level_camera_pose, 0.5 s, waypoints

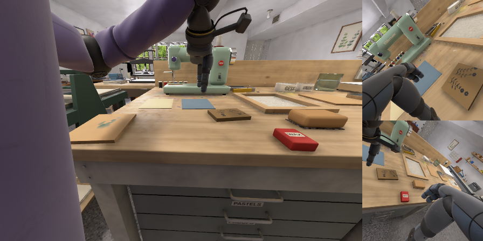R 161 -53 91, 0 100 0, 74 0 68, 83, tips 17 -11 104, 26 92 107, 7 92 107. L 66 48 376, 0 100 1, -12 1 -99, 83, tips 17 11 104, 26 -92 107, 7 -92 107. Camera 147, 0 40 92, 100 0 0
R540487273500600500574500568083t500500500i500500500m500500500 L516512344500600501488501401083t500500500i500500500m500500500

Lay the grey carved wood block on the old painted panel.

L539519343500600502515502401083
